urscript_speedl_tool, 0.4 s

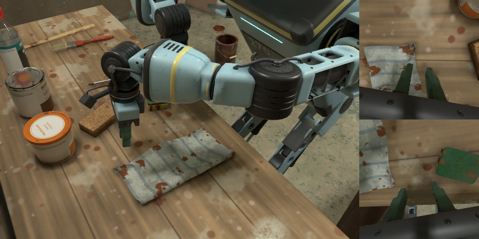R -6 581 740, 5 100 -8, -62 10 78, 48. L -135 593 567, -7 99 -12, -32 9 94, 26. Camera 672, 0 68 73, 100 0 0

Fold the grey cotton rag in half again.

speedl(in_tool([0.072, 0.172, -0.094, -0.10, -0.02, -0.28]), a=5) # right
rq_move(81) # right
speedl(in_tool([-0.217, -0.049, -0.031, -0.12, -0.06, 1.23]), a=5) # left
rq_move(188) # left
